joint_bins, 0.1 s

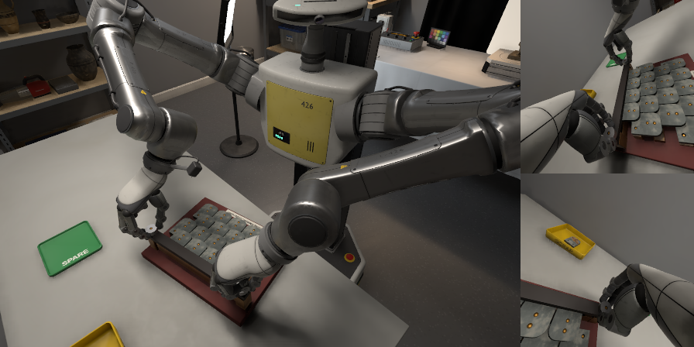R joints 122 46 -109 104 -97 65 -83, 601 -66 80, 0 -1 -100, 97 -24 0, 17, tips 16 34 134, 26 65 135, 8 69 136, -11 47 60. L joints 122 76 -121 128 95 -27 22, 579 189 81, -1 -1 -100, -66 75 0, 14, tips 16 -36 133, 26 -67 135, 6 -66 135, -11 -46 60. Torso joints 557. Base. Camera 771 408 589, -58 -50 -64, -63 78 -4

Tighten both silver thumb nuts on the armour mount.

128 127 128 127 129 130 131 6 128 127 128 128 130 128 128 128 128 128 128 128 123 128 137 123 150 124 98 1 128 127 128 128 128 128 128 128 128 128 128 128 128 128 128 128
